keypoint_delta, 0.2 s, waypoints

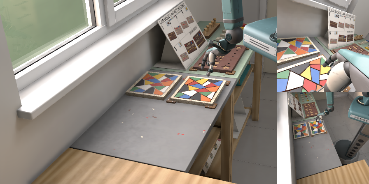R 249 745 1692, -37 92 -10, -15 4 99, 49, tips 16 4 123, 15 92 125, 7 44 74. Base. Camera 866, -4 44 90, 100 8 0

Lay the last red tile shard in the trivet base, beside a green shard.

R505473505532502484524511491t500499501i500500500m500500500 B500500500
